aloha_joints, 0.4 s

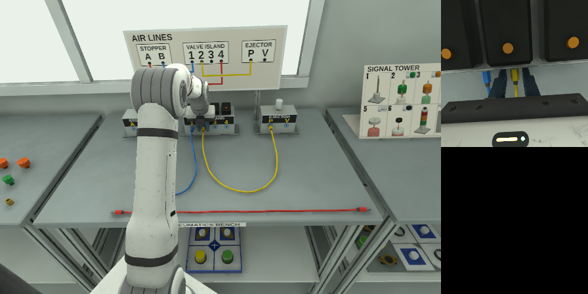R joints -25 34 87 3 42 -7, 656 286 58, 26 15 -95, 50 -86 0, 26. Torso joints 370. Base. Camera -14 -224 648, 65 41 -64, 51 -86 -4
[-0.437, 0.600, 1.511, 0.044, 0.728, -0.118, 0.24, 0.370, 0.000, 0.000, 0.000]

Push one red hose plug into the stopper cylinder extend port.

[-0.438, 0.512, 1.567, 0.083, 0.768, -0.238, 0.28, 0.370, 0.000, 0.000, 0.000]
